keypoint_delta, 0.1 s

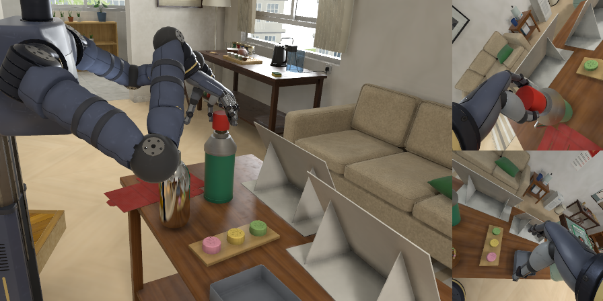R -28 321 989, 0 100 0, 98 0 20, 96, tips 15 -12 123, 21 106 124, 4 106 125, -13 107 122, -28 104 102. L 6 433 1359, 0 100 0, -100 0 -7, 54, tips 15 -9 125, 25 -77 125, 6 -79 125, -10 -40 60, -21 -40 54. Camera 749, 2 38 93, 100 -5 0

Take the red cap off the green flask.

R500500500500500499500500499 L500470499515500501485500498t501470494i498514497m500516496r500499497l500500498
